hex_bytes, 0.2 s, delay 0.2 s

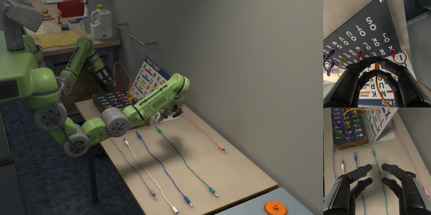R 46 860 1481, -12 85 52, 97 0 23, 21, tips 18 -18 146, 18 18 147, -18 18 147, -18 -19 146. L -294 897 1915, 52 86 -3, 5 1 100, 0, tips 18 4 147, 18 -6 147, -18 -8 147, -18 7 146. Base. Camera 1051, 0 49 87, 100 -1 0

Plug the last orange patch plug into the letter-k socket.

800800800800800800D5A800800800800800800800800800800800800802802803800800800FF5800800800800800800800800800800800800800800800
